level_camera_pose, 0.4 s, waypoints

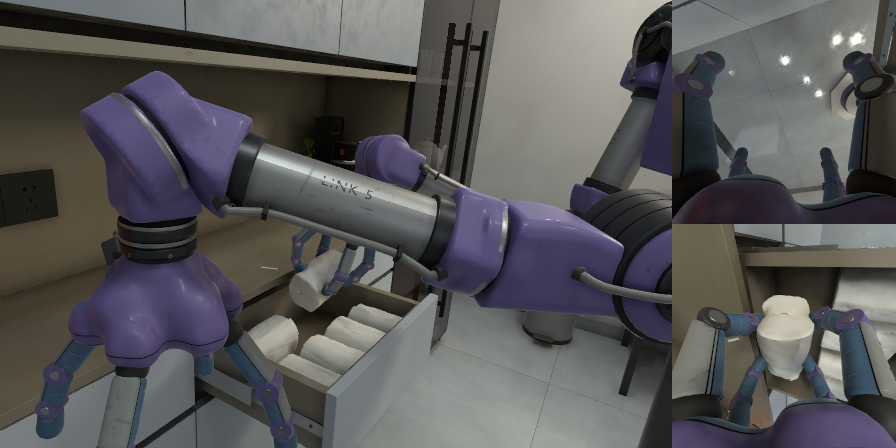R 2 382 875, -35 93 14, 18 21 -96, 78, tips 0 -48 179, 49 2 180, 1 49 179, -48 -1 179. L -134 323 350, 0 100 0, 4 0 100, 195, tips 0 110 179, 110 0 179, 0 -110 179, -110 0 179. Camera 535, 2 30 95, 100 -7 0
R500595469465593514518521404078t500500500i500500500m500500500r500500500 L467581338500600500504500600195t500500500i500500500m500500500r500500500

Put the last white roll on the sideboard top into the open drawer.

R497612471465593513520521404064t500503499i495498499m499495499r502501500
